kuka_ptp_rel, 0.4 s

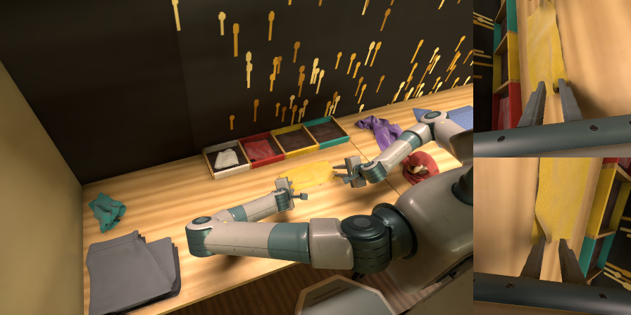R joints 70 33 -110 131 15 -95 21, 539 -131 38, 68 -4 -73, 73 -4 68, 26. L joints 60 54 -100 125 8 -35 1, 543 114 35, 54 -58 -61, -73 4 -68, 24. Torso joints 735. Base. Camera -116 633 1097, 63 -25 -73, -37 -93 -1

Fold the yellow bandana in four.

R: PTP_REL {A1 -0.15, A2 0.68, A3 2.76, A4 3.65, A5 2.76, A6 -3.39, A7 2.75}
L: PTP_REL {A1 5.94, A2 1.24, A3 -3.45, A4 3.36, A5 6.25, A6 -2.93, A7 -4.34}
L: GRIP(29.5)
